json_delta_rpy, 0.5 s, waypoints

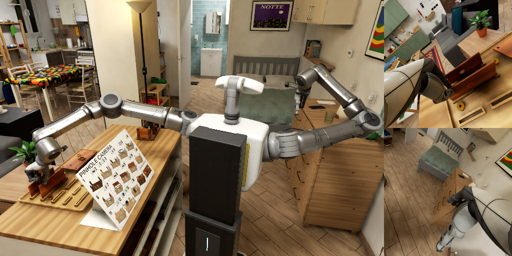R 546 -237 327, 0 0 -100, 100 0 0, 104, tips 9 -10 133, 25 112 135, 7 113 135, -11 113 131. L -366 774 93, 0 0 -100, 26 -97 0, 0, tips 17 -42 133, 18 -58 135, 7 -47 76, -11 -44 68. Base. Camera -877 -262 808, 81 40 -42, 44 -90 0

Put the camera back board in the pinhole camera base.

{"right": {"position": {"x": 0.6, "y": -0.5, "z": -0.4}, "rotation": {"roll": 0.1, "pitch": 0.0, "yaw": 0.0}}, "left": {"position": {"x": 0.5, "y": -0.5, "z": 94.2}, "grip": 0.01, "thumb": {"thumb_x": 3.0, "thumb_y": -30.1, "thumb_z": -14.1}, "index": {"index_x": 5.5, "index_y": 29.7, "index_z": -16.8}, "middle": {"middle_x": 0.0, "middle_y": -0.2, "middle_z": -5.8}, "ring": {"ring_x": 0.0, "ring_y": -1.0, "ring_z": -6.0}}, "base": {"forward": 0.1, "left": 0.0, "turn_left": 0.0}}
